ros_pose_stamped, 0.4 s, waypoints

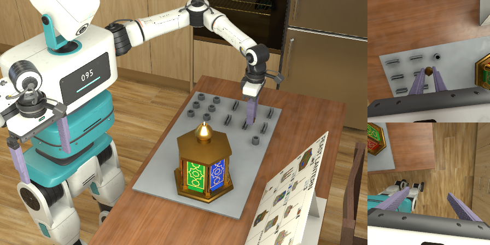R 274 -291 1167, 0 0 -100, 0 -100 0, 128. L 498 421 962, 0 0 -100, 21 -98 0, 25. Base. Camera 1096 -835 1997, -46 65 -61, 82 57 -1
right_pose: {position: {x: 0.2743, y: -0.2906, z: 1.1673}, orientation: {x: 1.000, y: 0.000, z: 0.000, w: 0.000}}
right_gripper: {position: 0.1280}
left_pose: {position: {x: 0.4977, y: 0.4213, z: 0.9620}, orientation: {x: 0.995, y: 0.104, z: 0.000, w: 0.001}}
left_gripper: {position: 0.0246}
base: {forward: 0.0000, left: 0.0000, turn_left: 0.000}

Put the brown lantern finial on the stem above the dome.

right_pose: {position: {x: 0.2741, y: -0.2909, z: 1.1671}, orientation: {x: 1.000, y: 0.000, z: 0.000, w: 0.000}}
left_pose: {position: {x: 0.4955, y: 0.3249, z: 1.0824}, orientation: {x: 0.995, y: 0.104, z: -0.002, w: 0.001}}
left_gripper: {position: 0.0002}
base: {forward: 0.0002, left: 0.0000, turn_left: 0.000}
